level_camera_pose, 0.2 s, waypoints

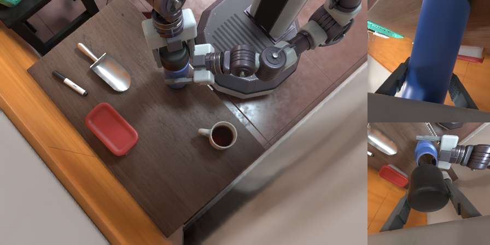R -25 868 288, 8 96 -26, 96 0 28, 71. L -52 1065 323, -94 34 2, -2 0 -100, 72. Camera 1178, 0 99 15, 100 0 0
R494717322508596474596500528071 L487766331406534502498500400072

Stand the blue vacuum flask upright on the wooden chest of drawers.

R494717323508596474596500528062 L487766331406534502498500400063
